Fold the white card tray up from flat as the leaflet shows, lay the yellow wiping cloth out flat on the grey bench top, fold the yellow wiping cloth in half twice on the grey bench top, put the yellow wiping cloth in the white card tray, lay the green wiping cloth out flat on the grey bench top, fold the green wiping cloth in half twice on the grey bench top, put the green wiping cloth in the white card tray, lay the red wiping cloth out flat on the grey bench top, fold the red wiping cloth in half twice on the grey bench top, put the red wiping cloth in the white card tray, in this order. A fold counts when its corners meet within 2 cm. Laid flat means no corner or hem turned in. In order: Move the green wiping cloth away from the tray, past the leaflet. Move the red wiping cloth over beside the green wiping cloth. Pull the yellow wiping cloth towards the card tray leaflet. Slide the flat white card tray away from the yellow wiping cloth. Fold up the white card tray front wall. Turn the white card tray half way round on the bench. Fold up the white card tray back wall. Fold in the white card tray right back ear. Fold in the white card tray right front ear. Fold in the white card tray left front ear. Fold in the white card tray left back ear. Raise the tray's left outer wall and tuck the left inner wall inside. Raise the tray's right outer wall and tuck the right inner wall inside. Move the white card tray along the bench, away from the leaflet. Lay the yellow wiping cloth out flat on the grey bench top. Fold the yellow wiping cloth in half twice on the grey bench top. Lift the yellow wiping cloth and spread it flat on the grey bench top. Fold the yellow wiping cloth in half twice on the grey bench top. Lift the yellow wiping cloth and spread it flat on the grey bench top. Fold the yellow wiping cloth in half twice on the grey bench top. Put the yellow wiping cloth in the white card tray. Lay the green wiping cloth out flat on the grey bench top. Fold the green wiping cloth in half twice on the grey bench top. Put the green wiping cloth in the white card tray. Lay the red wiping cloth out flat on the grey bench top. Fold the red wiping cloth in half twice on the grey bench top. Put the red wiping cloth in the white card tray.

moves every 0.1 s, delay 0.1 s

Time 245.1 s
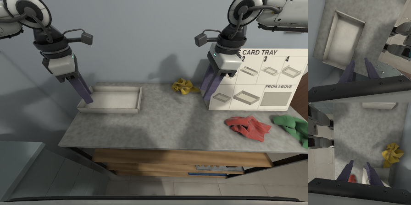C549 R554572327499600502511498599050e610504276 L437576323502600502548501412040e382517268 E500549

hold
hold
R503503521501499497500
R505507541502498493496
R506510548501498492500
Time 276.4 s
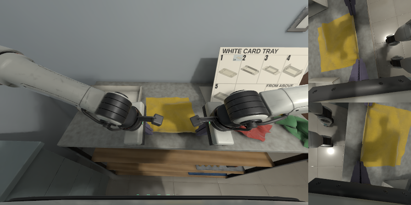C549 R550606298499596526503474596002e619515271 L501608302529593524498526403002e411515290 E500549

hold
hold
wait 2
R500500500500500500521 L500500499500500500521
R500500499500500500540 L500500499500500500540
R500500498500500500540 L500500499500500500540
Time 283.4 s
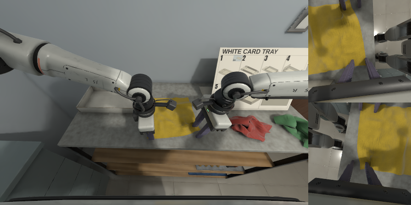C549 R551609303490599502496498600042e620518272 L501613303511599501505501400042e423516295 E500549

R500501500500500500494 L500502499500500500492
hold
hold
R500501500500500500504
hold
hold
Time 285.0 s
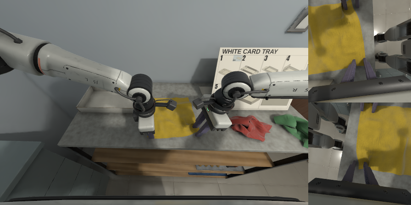C549 R550609303489599502496498600030e620519272 L501613303511599501505501400030e423516295 E500549

hold
hold
hold
hold
hold
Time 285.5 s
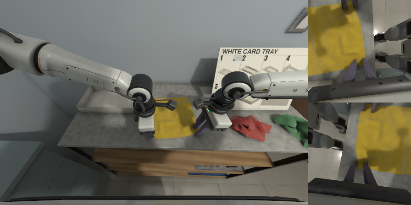C549 R550609303489599502496498600025e620519272 L501613303511599501504501400024e424516295 E500549

R500501500500500500494 L500502500500500500494
hold
hold
R500501500499500500504
hold
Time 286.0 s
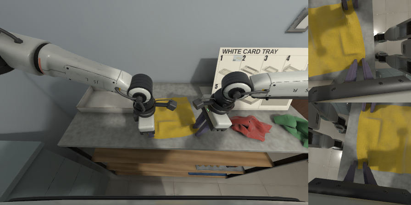C549 R550609303489599502496497600023e620519272 L501613303511599501505501400018e424516295 E500549

hold
L500502500500500500504
R500501500500500500494 L500502500500500500494
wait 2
R500501500500500500504
hold
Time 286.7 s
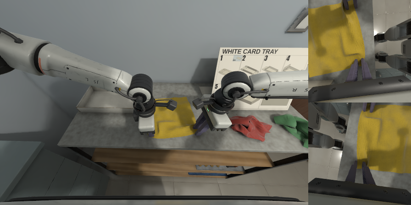C549 R550609303490599502496498600015e620519272 L502613303511599501505501400013e424516295 E500549

R500501501500500500490
R500501501500500500494 L500502500500500500495
hold
hold
R500501500500500500509
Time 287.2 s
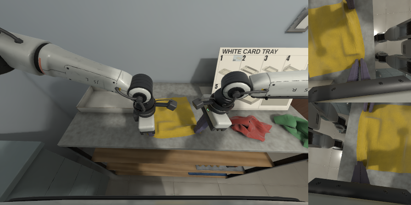C549 R550609303490599502496498600000e620519272 L502613303511599501505501400008e424516295 E500549

hold
hold
R500501500500500500495
hold
hold
hold
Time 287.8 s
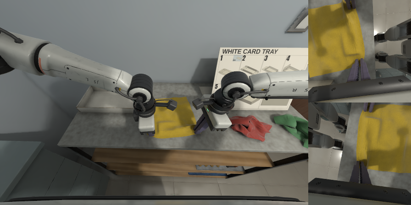C549 R550609303490599502496498600000e620518272 L502613303511599501505501400008e424516295 E500549

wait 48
R500499500 L500498500
R500497500 L499494501
R500495501 L500491501500500500495
R500494501 L500492501
R500495500 L500494501
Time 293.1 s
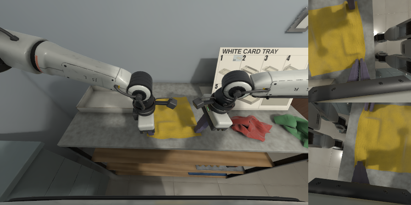C549 R550608303490599502496498600000e620518271 L501611303511599501505501400007e423515294 E500549

R500495500500500500526 L500496501
R500496502
R500496505500500500540
R500496509500500500540
R500497511500500500540
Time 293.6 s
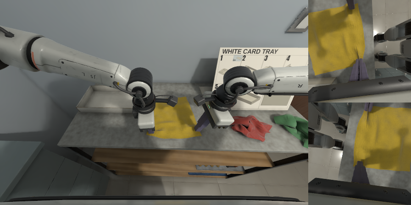C549 R550605303490599502496498600000e620517271 L501609303511599501505501400002e423514294 E500549

R500498507500500500525
hold
hold
hold
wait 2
R499505499e498498503
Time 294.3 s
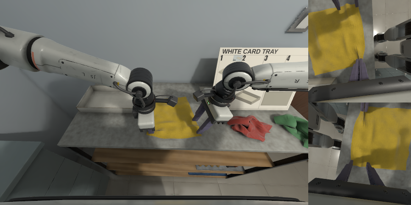C549 R551604307490599502496498600052e619517272 L501609303511599501505501400002e423514294 E500549

R499510498
R499512498
R499511498
R499507498
R500504499
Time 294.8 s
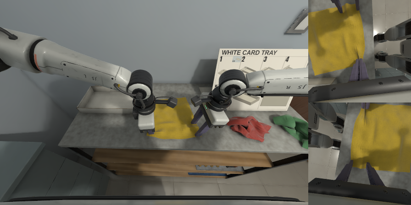C549 R550610306490599502496498600052e619519273 L501610303511599501505501400002e423515294 E500549

R500503499
R500503499499500500490
hold
hold
hold
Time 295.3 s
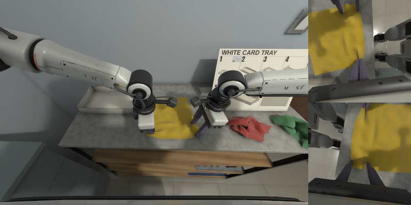C549 R550610306490599502496498600052e618519274 L501610303511599501505501400002e423515294 E500549

hold
hold
R500503499500500500493
hold
R501503500500500500495
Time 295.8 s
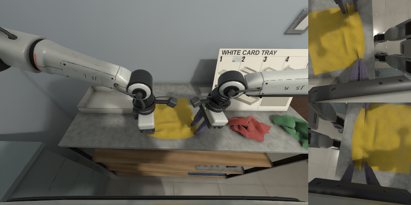C549 R550610306490599502496498600035e618519274 L501610303511599501505501400002e423515294 E500549

hold
R501503500500500500493
hold
R501503500499500500494
hold
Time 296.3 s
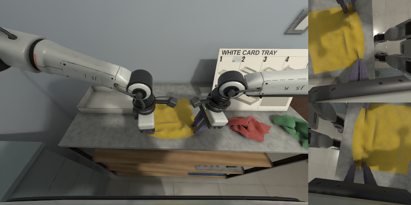C549 R550610306490599502496497600025e618519274 L501610303511599501505501400002e423515294 E500549

hold
R501503499500500500494
hold
hold
R500503499500501500495
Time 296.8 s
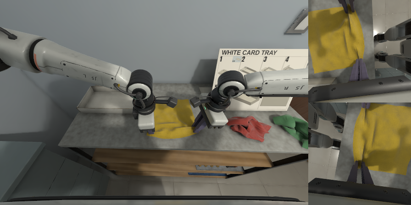C549 R550610306490599502496498600013e618519274 L501610303511599501505501400002e423515294 E500549

hold
hold
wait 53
R501498500
R500493500
R500490501500500501495
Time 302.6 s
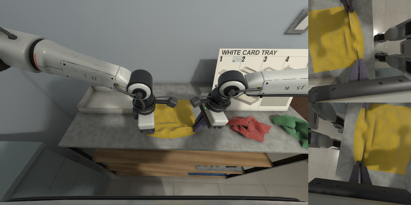C549 R550609306490600502496498600007e618519274 L501610303511599501505501400002e423514294 E500549

R500489501
R500493501
hold
hold
hold
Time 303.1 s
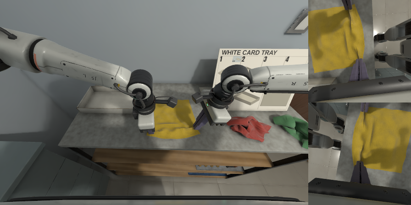C549 R550606306490599502496498600002e619518272 L501610303511599501505501400002e423514294 E500549

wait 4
R499500500
hold
hold
hold
R500495504 L500492505
R501489508 L499485511
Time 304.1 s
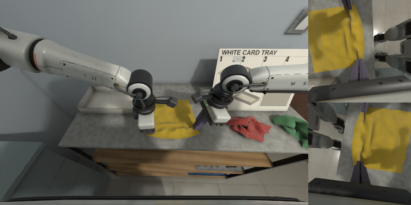C549 R550606306490599502496498600002e619518273 L501610303511599501505500400002e423514294 E500549

R500486511 L499483515
R500487513 L499485516
R499489514 L499486517
R499490515 L499488519
R499490517e492494505 L498489521
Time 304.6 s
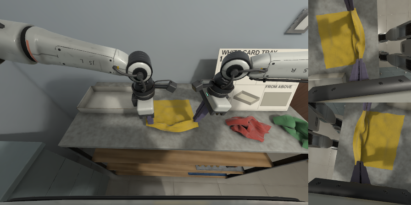C549 R549599313490599502496498600002e617516274 L501601312511599501505500400002e422512293 E500549

R499491520 L497490523
R499493521 L497491525
R499495520 L498494525e504499501
R499499519 L498499523
R499503518 L498502522
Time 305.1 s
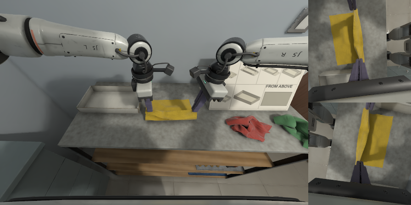C549 R549594322490599502496498600002e613513277 L500596323511599501505500400002e423512293 E500549

R499506517 L499506522
R499506517 L499509522
R499507516 L499511519
R499508514 L499510517
R500509512 L499510515
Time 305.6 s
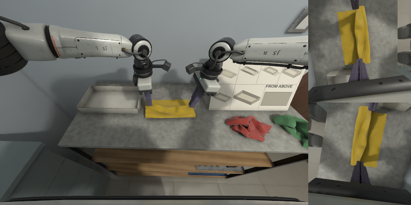C549 R548597332490599501496498600002e608516282 L499600335511599501505500400002e426516295 E500549

R500509510 L499511514
R500510510 L499512513
R499510509 L500513512
R499511508 L500514510
R500510508 L500513507
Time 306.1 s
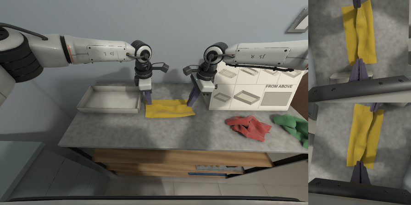C549 R548603338490599502496498600002e605519285 L498607343511599501505500400002e430521297 E500549

R500507504 L500508504
hold
hold
hold
hold
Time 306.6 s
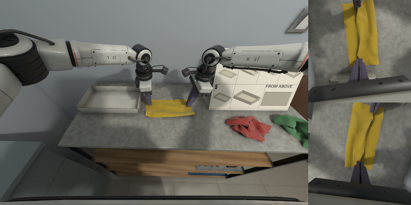C549 R548605339490599502496498600002e604521286 L498610345511599501505501400002e431524297 E500549

R500500501500500500515 L500500501500500500515
R499500503500500500521 L500500503500500500521
R499500505 L500500504
R500500506500500500532 L499500506500500500532
R500499507 L499499508
R500499508 L500498509
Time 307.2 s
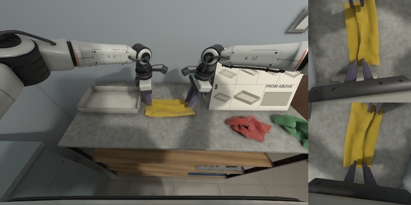C549 R548605341490599502496498600034e603521287 L498610346511599501505501400029e432524298 E500549

R500498511 L500498510
R499497512 L500497512
R499494511e491497505 L499494512
R500492510 L499491510
R501486508 L499486508
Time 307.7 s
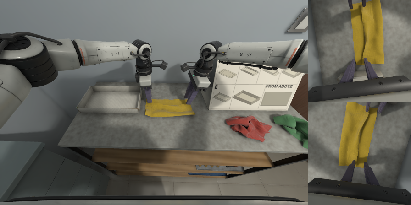C549 R547604347490599502496498600034e599521289 L498608352511599501505500400034e435525298 E500549

R500481505 L499480505
R500474503 L499473502
R500472502 L499470501
R500481501 L499480500
hold
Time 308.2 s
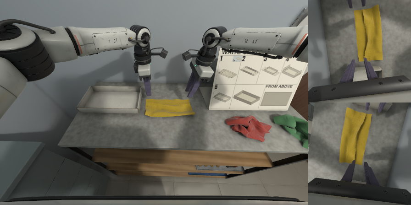C549 R548592349489599502496497600034e598517289 L497596355511599501505501400034e436520298 E500549

hold
hold
R497508485499500500489 L502509489500501499489
R495515470499501501477 L504517477500501498477
R495519466500502502500e519500488 L504519475500501498500e484500498
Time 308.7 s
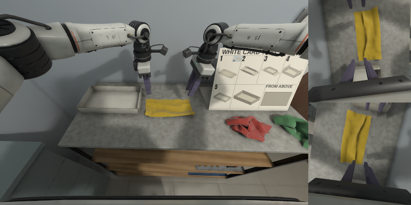C549 R547592347490599501496498600034e599516288 L498596353511599501504501400034e434520297 E500549

R495518470500502502466 L504518479500502499466
R496518478 L503518485500502499500
R497517487500501502500 L501518490500501498500
R499518493 L500518495
R500518498 L501517499
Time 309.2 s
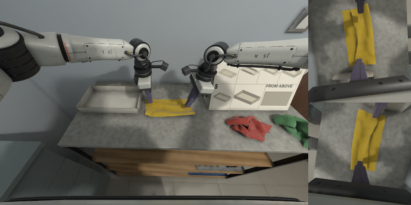C549 R545602333487599502499498600000e606517284 L499605343514599501502501400000e428521297 E500549

R500516500 L500515500
R499512500 L499512500
R499506501 L499506501500501500500
R499501504 L500502502
R500500508 L501501505
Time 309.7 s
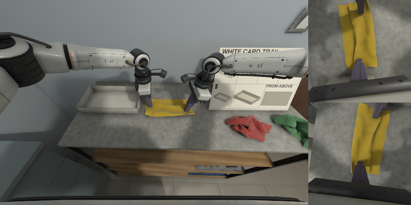C549 R545609333486599502499498600000e606521285 L499612342515599501501501400000e428525297 E500549

R500500512 L501501508
R500500515 L500501509
R499500517 L500500510
R499500520 L500500512
R500500520 L500500512
